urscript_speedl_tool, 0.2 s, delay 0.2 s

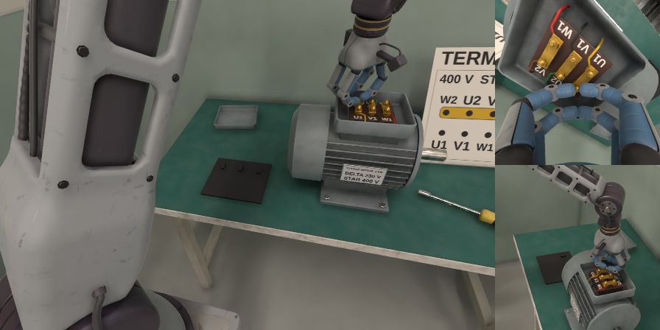R 217 308 535, 3 99 13, -90 8 -42, 5, tips 19 -10 130, 18 10 131, -18 6 129, -18 -6 129. Base. Camera 535, -5 68 73, 100 7 0

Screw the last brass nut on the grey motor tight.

speedl(in_tool([0.000, -0.009, 0.003, 0.13, 0.03, 0.39]), a=5)
rq_move(255)
set_thumb([0.000, 0.000, 0.000])
set_index([0.000, 0.000, 0.000])
set_middle([0.000, 0.000, 0.000])
set_ring([0.000, 0.000, 0.000])
set_base([0.000, 0.000, 0.00])
